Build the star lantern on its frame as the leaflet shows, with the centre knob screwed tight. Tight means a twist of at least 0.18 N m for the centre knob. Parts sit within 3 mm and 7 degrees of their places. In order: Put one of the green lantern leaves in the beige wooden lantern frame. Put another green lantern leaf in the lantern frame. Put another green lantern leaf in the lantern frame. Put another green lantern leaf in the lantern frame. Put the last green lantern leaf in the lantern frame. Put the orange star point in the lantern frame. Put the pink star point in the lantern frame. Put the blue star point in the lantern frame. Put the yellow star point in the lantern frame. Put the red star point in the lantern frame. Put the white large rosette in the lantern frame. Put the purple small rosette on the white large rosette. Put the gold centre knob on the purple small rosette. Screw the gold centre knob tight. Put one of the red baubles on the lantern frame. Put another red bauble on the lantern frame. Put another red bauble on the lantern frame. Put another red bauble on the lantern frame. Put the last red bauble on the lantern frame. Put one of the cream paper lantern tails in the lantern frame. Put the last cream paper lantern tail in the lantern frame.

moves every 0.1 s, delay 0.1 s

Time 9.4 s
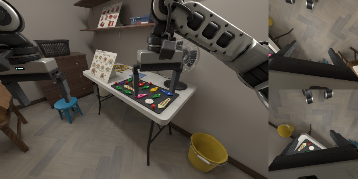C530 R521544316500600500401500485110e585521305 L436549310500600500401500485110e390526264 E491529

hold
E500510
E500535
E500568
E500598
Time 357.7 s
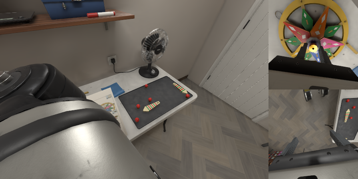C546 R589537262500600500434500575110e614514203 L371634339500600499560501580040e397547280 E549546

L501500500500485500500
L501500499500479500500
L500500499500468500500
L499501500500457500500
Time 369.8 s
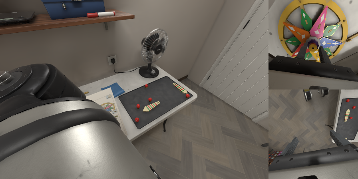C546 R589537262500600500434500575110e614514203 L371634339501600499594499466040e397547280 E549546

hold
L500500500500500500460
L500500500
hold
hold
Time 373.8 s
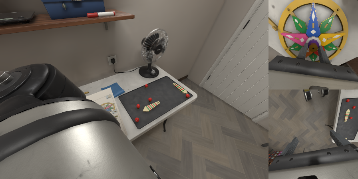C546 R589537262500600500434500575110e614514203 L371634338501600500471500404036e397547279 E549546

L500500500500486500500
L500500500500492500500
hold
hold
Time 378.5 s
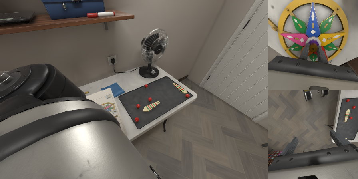C546 R589537262500600500434500575110e613514203 L371634339500600500461500408027e397548280 E549546

L500503500500504500500
L500503500500504500500
L500503500500503499500
L500504500500503500500
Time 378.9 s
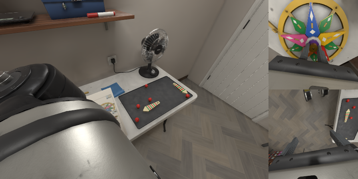C546 R589537262500600500434500575110e613514203 L371634339501600500457500410027e397548280 E549546

L500503500500503500500
L500503500500503500500
L500504500500503500500
L500504500500504500500
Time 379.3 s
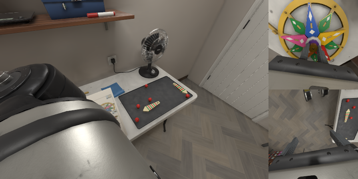C546 R589537262500600500434500575110e613514203 L371635339500600500453500412027e397548280 E549546

L500503500500504500500
L500503500499503500500
L500504500499503500500
hold
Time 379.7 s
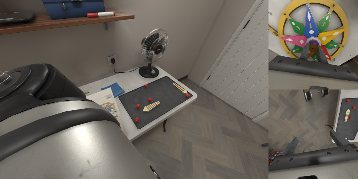C546 R589537262500600500434500575110e613514203 L371635339500600500450500414026e397548280 E549546

L500503500500502500500
hold
hold
L500504500500502500500
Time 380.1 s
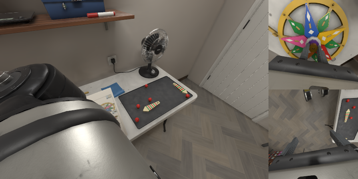C546 R589537262500600500434500575110e613514203 L371635339500600500448500414026e397548280 E549546

hold
hold
L500503500500502500500
hold
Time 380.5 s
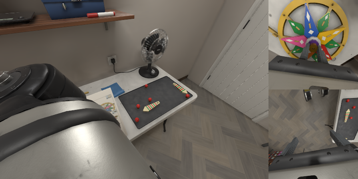C546 R589537262500600500434500575110e614514203 L371635339500600500447500415026e397548280 E549546

L500504500500502500500
hold
L500503500500503500500
L500503500500504500500
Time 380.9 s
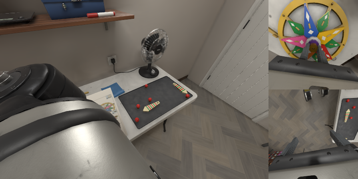C546 R589537262500600500434500575110e613514203 L371635339500600500445500416026e397548280 E549546

L500504500500504500500
L500504500500503500500
hold
hold
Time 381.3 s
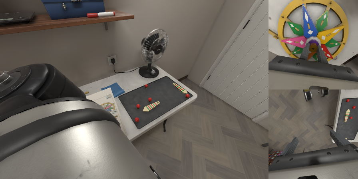C546 R589537262500600500434500575110e613514203 L371635339500600500442500418026e397548280 E549546

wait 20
L500501500
L501501500500501500514
L501501500500501500510
L501500500500499499500
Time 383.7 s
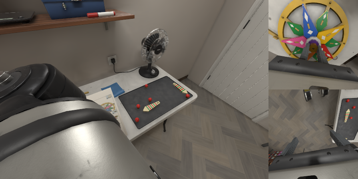C546 R589537262500600500434500575110e614514203 L371635339500600500442500419036e397547279 E549546

L500499500500494499500
L500499500500489500500
L500500500500487501500
L499500500500488500500
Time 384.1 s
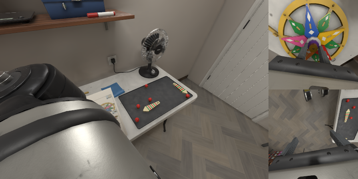C546 R589537262500600500434500575110e614514203 L371634339500600500454500411036e397547279 E549546

L499500499500492500500
L500500500
hold
hold
L500501500500500500464
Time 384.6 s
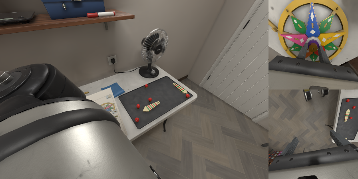C546 R589537262500600500434500575110e614514203 L371634338500600500460500408036e397547279 E549546

hold
L500500500
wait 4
L500501500
hold
L500502500
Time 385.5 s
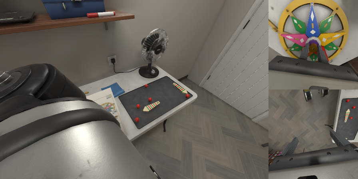C546 R589537262500600500434500575110e614514203 L371634339500600500460500408028e397547279 E549546

L500502500500502500500
L500502500500505500500
L500501500500507500500
L500501500500507500500
L500501500500506500500
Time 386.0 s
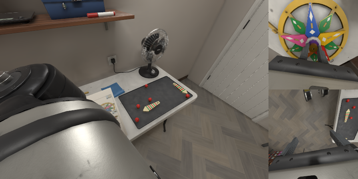C546 R589537262500600500434500575110e614514203 L371634338500600500453500412028e397547279 E549546

L500501500500504500500
L500501500500503500500
L500501500500503500500
L500501500500503500500
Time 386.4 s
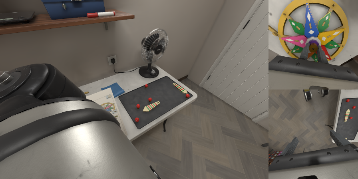C546 R589537262500600500434500575110e614514203 L371634338500600500448500414027e397547279 E549546

L500502500500503500500
L500501500500503500500
L500501500500505500500
L500501500500507500500
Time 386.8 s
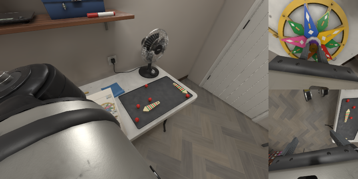C546 R589537262500600500434500575110e614514203 L371634338500600500445500417027e397547279 E549546

L500501500500507500500
L500501500500507500500
L500501500500507499500
L500501500500507499500
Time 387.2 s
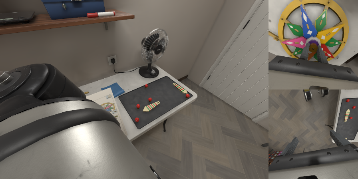C546 R589537262500600500434500575110e614514203 L371635338500600500437500423026e397548279 E549546

L500501500500505500500
L500502500500503500500
L500501500500503500500
L500501500500503500500
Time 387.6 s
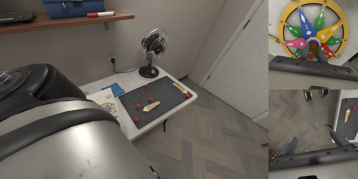C546 R589537262500600500434500575110e614514203 L371635339501600500432500426026e397548280 E549546

L500501500500503500500
L500501500500503500500
L500501500500503500500
L500501500500503500500
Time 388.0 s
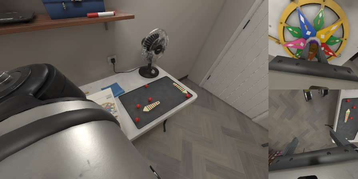C546 R589537262500600500434500575110e614514203 L371635338501600500430500428026e397548279 E549546

L500501500500504500500
hold
L500500500500499500500
L500500500500499500500
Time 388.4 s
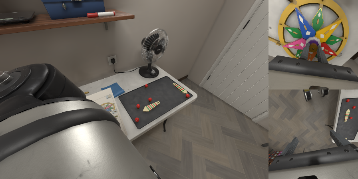C546 R589537262500600500434500575110e614514203 L371635338501600500428501430026e397548279 E549546

hold
hold
hold
L500500500500500500515
L500500500500500500510
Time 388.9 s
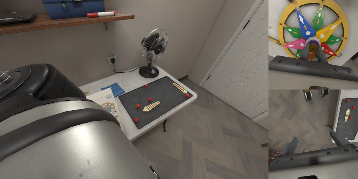C546 R589537262500600500434500575110e614514203 L371635338501600500428501430042e397548279 E549546

L500500500500499500500
L500500500500494500500
L500500500500489500500
L500500500500486500500
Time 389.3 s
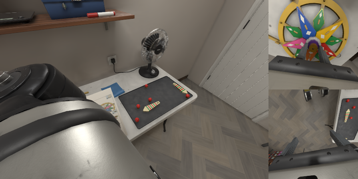C546 R589537262500600500434500575110e614514203 L371635338501600500437501423036e397548279 E549546

L500500500500486500500
L499500500500491500500
hold
hold
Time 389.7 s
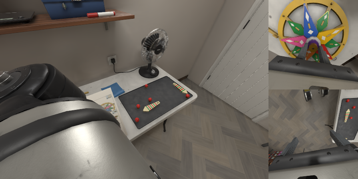C546 R589537262500600500434500575110e614514203 L371634338501600500446500416036e397548279 E549546

L501500500500500500464
hold
hold
hold
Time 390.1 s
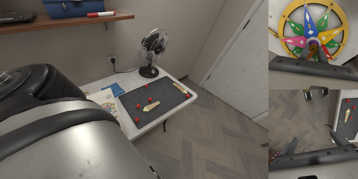C546 R589537262500600500434500575110e614514203 L371635339501600500446501416028e397548279 E549546

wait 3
L500501500
hold
hold
L500502500500502500500
L500502500500504500500
L500501500500507500500
L500501500500508500500
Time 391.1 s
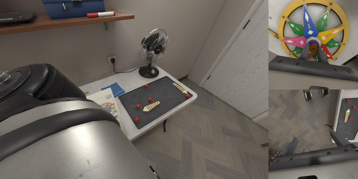C546 R589537262500600500434500575110e614514203 L371635339501600500441501419028e397548279 E549546

L500501500500507500500
L500501500500505500500
L500501500500503500500
L500501500500502500500
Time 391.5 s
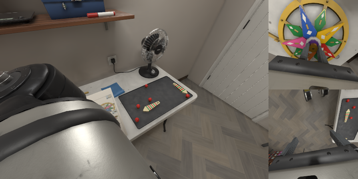C546 R589537262500600500434500575110e614514203 L371635339501600500436501423027e397548279 E549546

L500501500500502500500
L500501500500503500500
L500501500500504500500
L500501500500505500500
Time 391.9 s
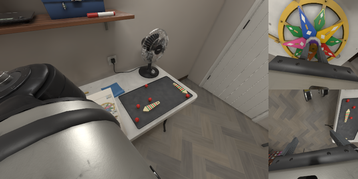C546 R589537262500600500434500575110e614514203 L371635339501600500432501426027e397548279 E549546

L500501500500506500500
L500502500500507500500
L500501500500507500500
L500501500500508500500
